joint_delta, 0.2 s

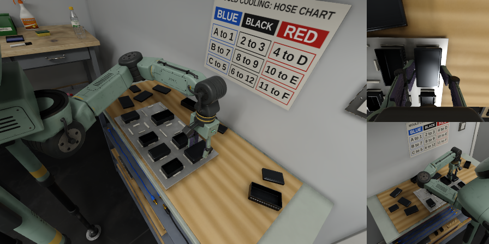R joints -31 101 78 114 -104 -97 -85, 613 -200 910, 1 0 -100, 1 -100 0, 57. Torso joints 612. Base. Camera 280 -469 1392, 51 57 -65, 78 -62 7

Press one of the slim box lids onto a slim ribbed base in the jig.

R501499503499500500501491 B500500500
